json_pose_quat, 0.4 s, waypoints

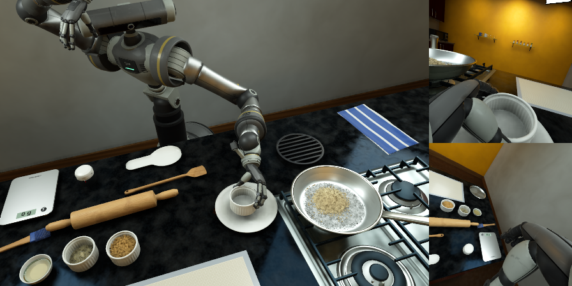R 426 72 460, 0 0 -100, 100 0 0, 81, tips 13 -10 103, 18 89 104, 3 89 105, -11 90 102, -24 88 86. L 471 651 51, 83 -12 -54, -24 -96 -16, 81, tips 12 12 102, 18 -83 104, 4 -81 106, -10 -78 103, -23 -73 92. Camera 1026 904 809, -64 -41 -65, -49 87 -6
{"right": {"position": [0.426, 0.072, 0.460], "rotation": [0.000, 0.707, 0.707, 0.000], "gripper": 0.081, "thumb": [0.013, -0.010, 0.103], "index": [0.018, 0.089, 0.104], "middle": [0.003, 0.089, 0.105], "ring": [-0.011, 0.090, 0.102], "little": [-0.024, 0.088, 0.086]}, "left": {"position": [0.471, 0.651, 0.051], "rotation": [0.011, -0.866, 0.147, -0.477], "gripper": 0.081, "thumb": [0.012, 0.012, 0.102], "index": [0.018, -0.083, 0.104], "middle": [0.004, -0.081, 0.106], "ring": [-0.010, -0.078, 0.103], "little": [-0.023, -0.073, 0.092]}}

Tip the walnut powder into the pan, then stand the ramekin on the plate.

{"right": {"position": [0.426, 0.071, 0.460]}, "left": {"position": [0.471, 0.651, 0.045], "gripper": 0.067, "thumb": [0.011, -0.010, 0.105], "index": [0.017, -0.057, 0.105], "middle": [0.004, -0.058, 0.103], "ring": [-0.010, -0.075, 0.103]}}
